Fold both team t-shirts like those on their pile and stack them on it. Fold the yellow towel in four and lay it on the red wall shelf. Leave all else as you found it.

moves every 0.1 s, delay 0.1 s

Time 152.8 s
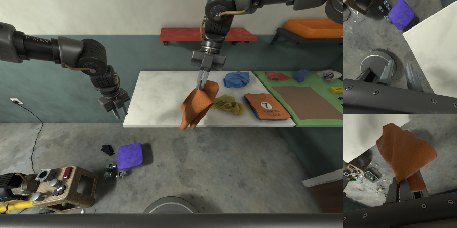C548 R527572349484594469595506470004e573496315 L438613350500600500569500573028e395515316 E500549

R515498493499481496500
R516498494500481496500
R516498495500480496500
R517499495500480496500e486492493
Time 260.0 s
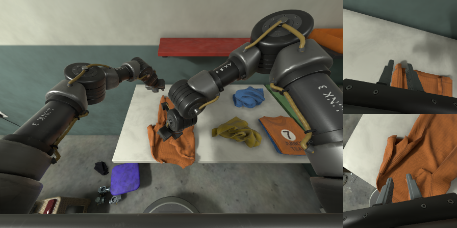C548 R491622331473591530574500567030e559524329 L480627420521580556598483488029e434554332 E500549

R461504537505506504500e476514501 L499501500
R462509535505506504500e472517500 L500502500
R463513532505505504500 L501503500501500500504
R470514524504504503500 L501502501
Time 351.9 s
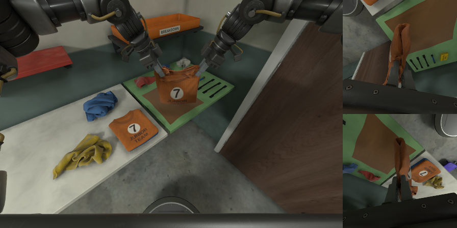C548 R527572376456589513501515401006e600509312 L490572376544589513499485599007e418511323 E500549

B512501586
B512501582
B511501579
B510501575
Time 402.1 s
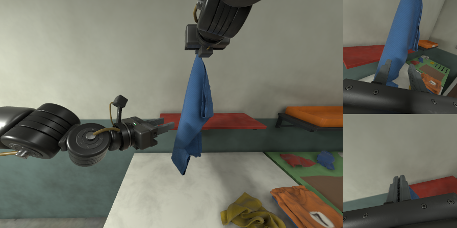C519 R523482371502517599600500498002e576478278 L497538342573507568569500427040e382519300 E500520

hold
hold
hold
hold
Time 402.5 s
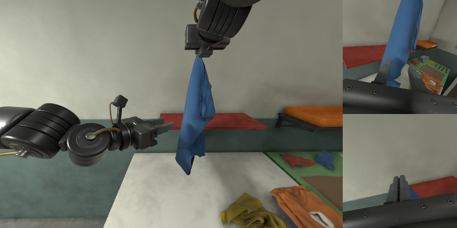C519 R523482371502517599600500498002e576478278 L497538342573507568568500427040e382519300 E500520

hold
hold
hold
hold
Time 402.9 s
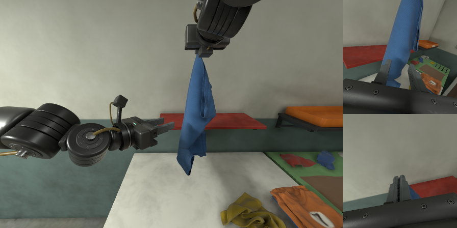C519 R523482371502517599600500498002e576478278 L497538342573507568568500427040e382519300 E500520

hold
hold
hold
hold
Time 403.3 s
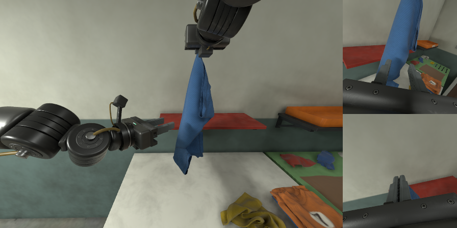C519 R523482371502517599600500498002e576478278 L497538342573507568569500427040e382519300 E500520

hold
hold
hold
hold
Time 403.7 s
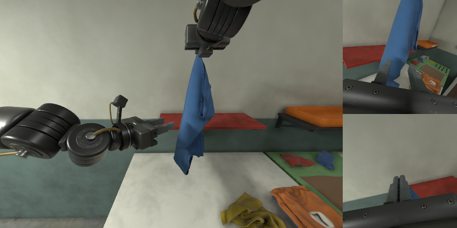C519 R523482371502517599600500498002e576478278 L497538342573507568569500427040e382519300 E500520

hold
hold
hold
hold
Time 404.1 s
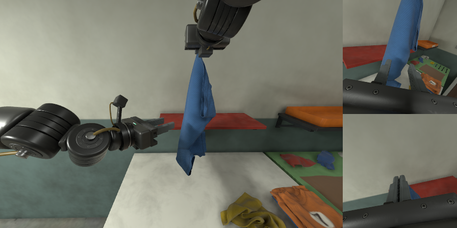C519 R523482371502517599600500498002e576478278 L497538342573507568569500427040e382519300 E500520

L507499501501502499503
L514499503501505498497
L523498505502507498500
L528496505502509497492
L531495505503510496500
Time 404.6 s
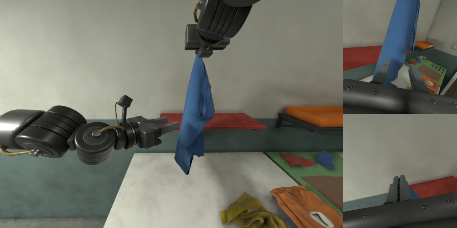C519 R523482371502517599600500498002e576478278 L501538343576505565565500424041e384523303 E500520

L531496505503511496500e515523519
L531496506503511496500
L530495506502510496497
L525496505502509497500
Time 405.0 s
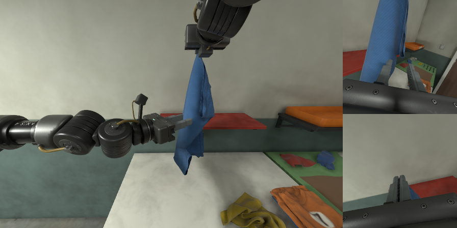C519 R523482371502517598600500498002e576478278 L513536346584499554554500416035e390531311 E500520

L518497504502506498500
L509499501
L503499499500501499500
hold
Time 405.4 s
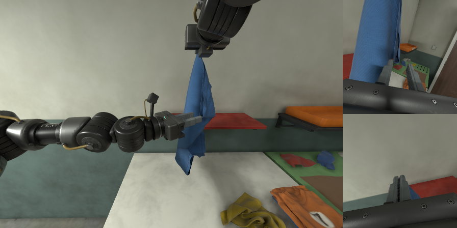C519 R523482371502517598600500498002e576478278 L521535347589496546546500411032e395535315 E500520

L500500500
hold
hold
hold
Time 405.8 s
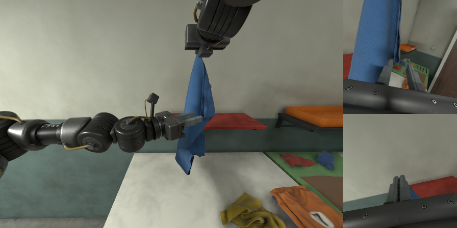C519 R523482371502517599600500498002e576478278 L521535347589495546546500411032e395536315 E500520

hold
hold
hold
hold
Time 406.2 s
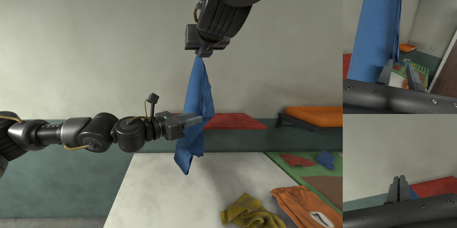C519 R523482371502517599600500498002e576478278 L521535347589495546546500411032e395536315 E500520

hold
hold
L503500502502500498500
L505501504503500495500
L508502506504500492500
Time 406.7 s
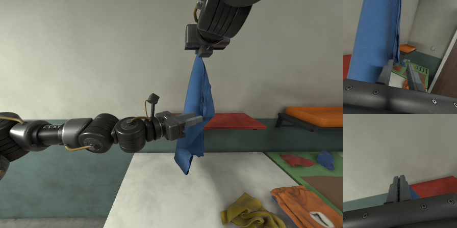C519 R523482371502517599600500498002e576478279 L522535348589493546546500411032e395536316 E500520

L510500507504500491500
L511499508505500490500
L512498507505500490503
L513497507505500491500
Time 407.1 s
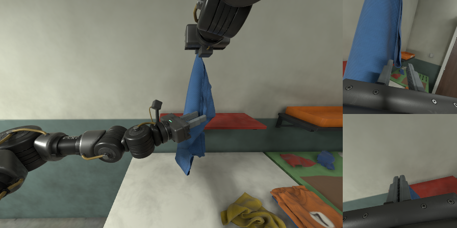C519 R523482371502517598600500498002e576478278 L526535351587480545546500411032e400547320 E500520

L514494507504500492500
L512494505504500493495
L509495503e513508504
L504497501501500497500e507503502
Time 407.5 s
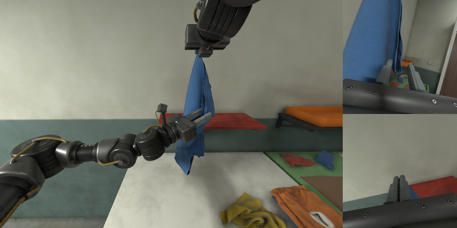C519 R523482371502517598600500498002e576478278 L531534353585469543546500411033e407556323 E500520

L501498500
hold
L500500500500500500490
hold
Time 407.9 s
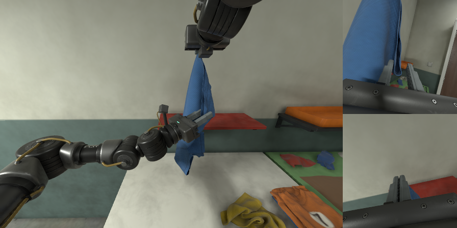C519 R523482371502517599600500498002e576478278 L531533353584468543546499411024e409557324 E500520

L500500500500500500490
hold
hold
hold
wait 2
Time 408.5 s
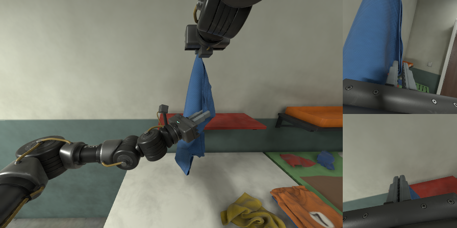C519 R523482371502517599600500498002e576478278 L531533353584468543546499411010e409558323 E500520

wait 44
L500500499500500500495
L500500499500500500495
L500500500500500500495
hold
hold
hold
hold
hold
hold
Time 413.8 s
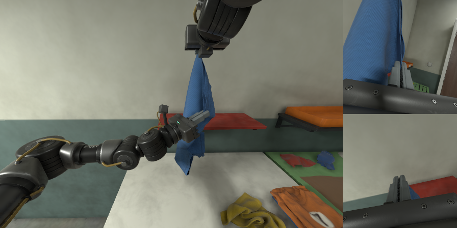C519 R523482371502517598600500498002e576478278 L531533353584468543546499411003e409558323 E500520

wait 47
R504502498500499500500 L496497499499501504500
R509505496500497500500 L491495498497502507500
R516509493500495500500 L484491497495502511500
R519513490500493500500 L481491496494503514500
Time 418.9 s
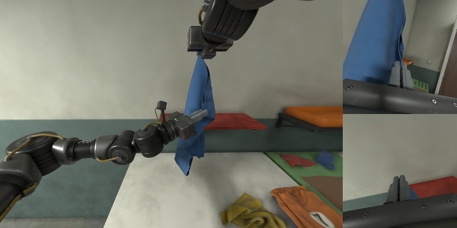C519 R525484370499517599600500501002e579479278 L529532353586474543544500410003e406553322 E500520

R519516490500493500500 L477487497493503516500
R516517490500492500500 L476488497493503516500
R511518491500493500500 L475487497493503516500
R508520490500492500500 L475488497493503516500
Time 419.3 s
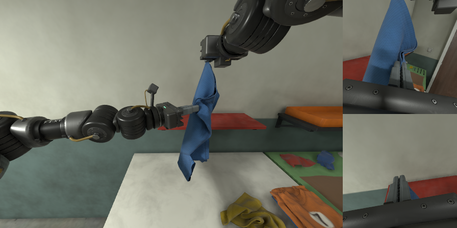C519 R532490367490517598599500510002e593482278 L520528352591495541541501409003e395536315 E500520

R504522490500492500500 L476487497493503516500e486458474
R501523489500491500500 L478488496493503516500
R499524489499490500500 L478487496494503517500
R497524490499489500500 L479487496494503517500
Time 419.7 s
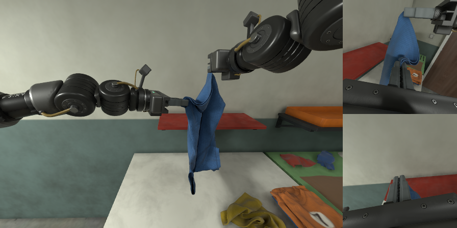C519 R533498363479517596598500521002e605488278 L511523351591518536537500407003e389520306 E500520

R495526491500489500500e524519503 L478486497494502517500
R494528491500489500500 L478487497494502516500
R492528491500489500500 L479488496494503516500
R491528492500489500500 L480488495494503516500
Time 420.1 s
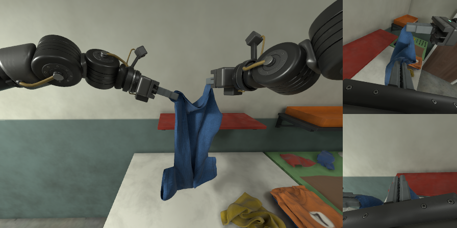C519 R531509359466517592594500535002e614495280 L502518349586540531534500406003e389509298 E500520

R491529493500489500500 L482489496494503517500
R493529493500488500500 L484492497495503517500
R490530492500488500500 L485493497495504517500
R487531491500487500500 L485494497495504516500
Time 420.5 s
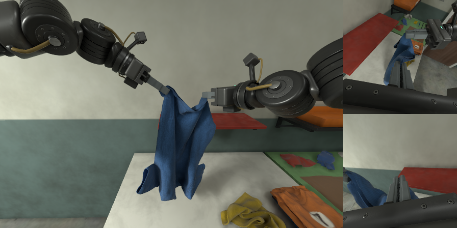C519 R528520356452517586588500548002e621505284 L495514348576560524529500404003e395498292 E500520

R482532491500487501500e511528513 L485494497496504516500
R479533492500487500500 L484495498496504517500
R478532494500487500500 L487496498496504517500
R480531495500487500514 L489497499496504517500
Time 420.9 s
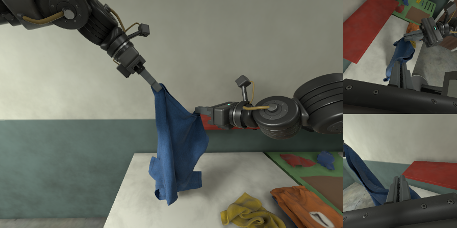C519 R521533353439517577578500562002e626516289 L489512347562577515524500403003e406488286 E500520

R486528496500487501506 L492499500496504517500
R490528496500487500528 L494499500497503517500
R494529496500487500500 L496500500497502517500
R497531495500488501525 L496500499497501516500
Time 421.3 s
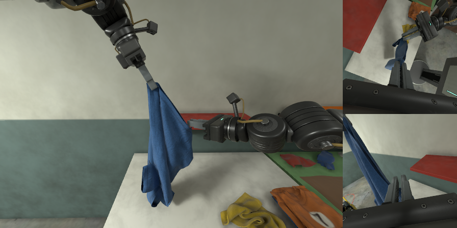C519 R515544352427517566567500574012e628529294 L486511346545589509519500402003e425479280 E500520

R502536492501489502500e517540497 L497500499498500511500
R507539489502489503500e519543492
R509540486502491504500e518542489
R509540485502492504500
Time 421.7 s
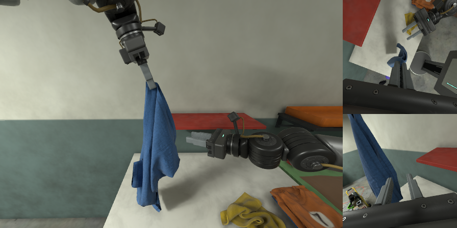C519 R516558348417514554555500583032e634544294 L485511346533594506519500402003e439477277 E500520

R509540484502494503500
R510539484502494502503
R511538484501495502500
R511537484501495502500 L500500500
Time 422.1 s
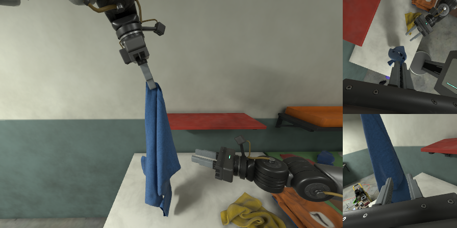C519 R520573342413510548548500588033e640559289 L485511346533594506519500402003e439477278 E500520

R509531486501496502500
R506523489501497502500
R503512494
R501505498500499500500
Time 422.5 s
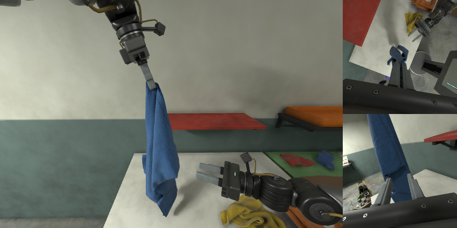C519 R524584337410507544544500590035e643568283 L485511346533594506519500402003e439477278 E500520

hold
hold
hold
hold
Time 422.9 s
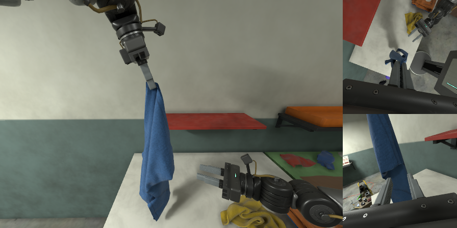C519 R524585337410507543543500590035e644569283 L485511346533594506519500402003e440477278 E500520

E500505
E500524
E500550
E500568
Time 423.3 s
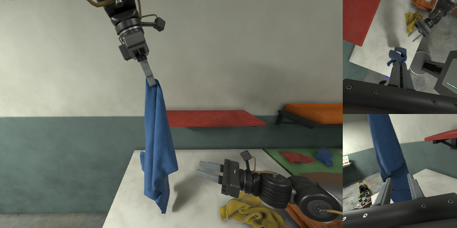C520 R524584337410507543543500590035e644569283 L485511347533594506519500402003e439477278 E500521

R500500499 E500564
hold
hold
hold
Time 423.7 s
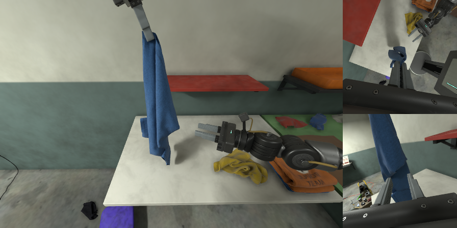C535 R524579339410507543543500590035e644563285 L485505349533594506519500402003e439471280 E500536

hold
hold
hold
hold
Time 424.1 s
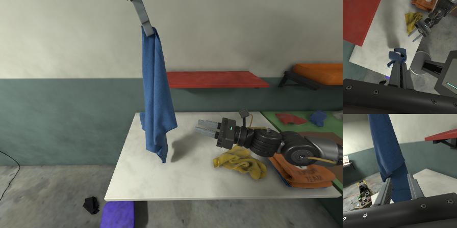C536 R524578340410507543543500590035e644563285 L485505349533594506519500402003e440471280 E500537

hold
hold
hold
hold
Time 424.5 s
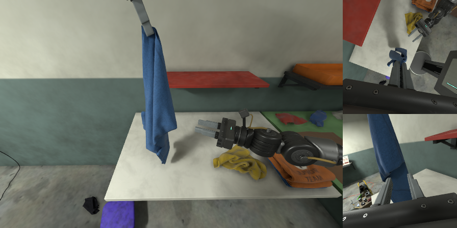C536 R524578340410507543543500590035e644563285 L485505349533594506519500402003e439471280 E500537

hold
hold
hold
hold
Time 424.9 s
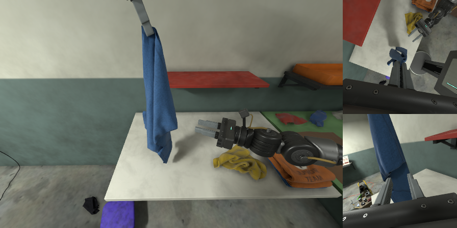C536 R524578340410507543543500590035e644563285 L485505349533594506519500402003e439471280 E500537

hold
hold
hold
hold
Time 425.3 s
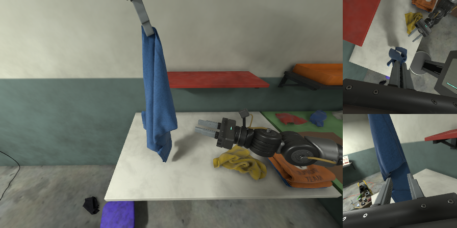C536 R524578340410507543543500590035e644563285 L485505349533594506519500402003e439471280 E500537

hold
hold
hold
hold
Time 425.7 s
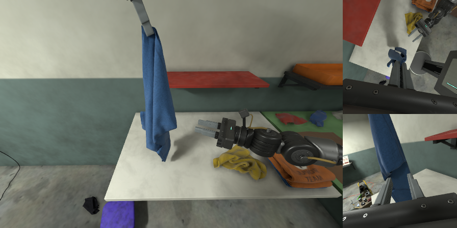C536 R524578340410507543543500590035e644563285 L485505349533594506519500402003e439471280 E500537

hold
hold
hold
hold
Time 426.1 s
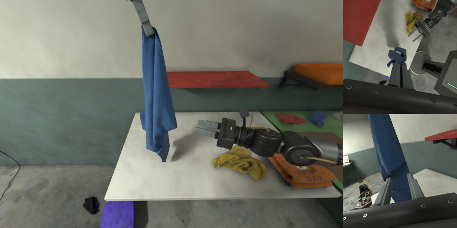C536 R524578340410507543543500590035e644563285 L485505349533594506519500402003e439471280 E500537

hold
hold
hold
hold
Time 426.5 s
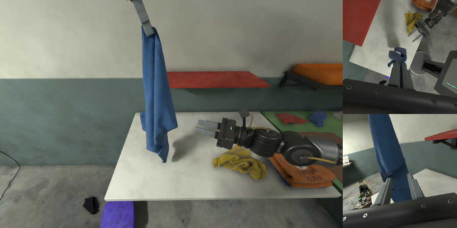C536 R524578340410507543543500590035e644563285 L485505349533594506519500402003e439471280 E500537

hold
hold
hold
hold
